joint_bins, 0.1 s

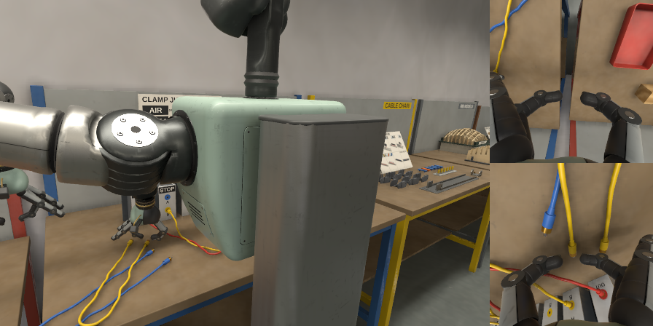R joints 97 -15 -117 81 -67 -4 130, 509 114 29, 26 -6 -96, 55 83 10, 24, tips 0 -22 129, 23 101 130, 0 20 131, -23 101 131. L joints 131 73 -127 109 -84 9 33, 470 448 187, 9 -1 -100, 0 100 -1, 25, tips 0 22 129, 23 -102 129, 0 -20 130, -23 -102 129. Torso joints 762. Base. Camera -389 336 527, 80 -55 -25, -56 -83 4

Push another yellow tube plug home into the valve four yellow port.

125 128 127 126 129 126 127 48 128 128 128 128 128 128 128 128 128 128 128 128 127 128 128 128 129 128 128 50 128 128 128 128 128 128 128 128 128 128 128 128 129 128 128 128
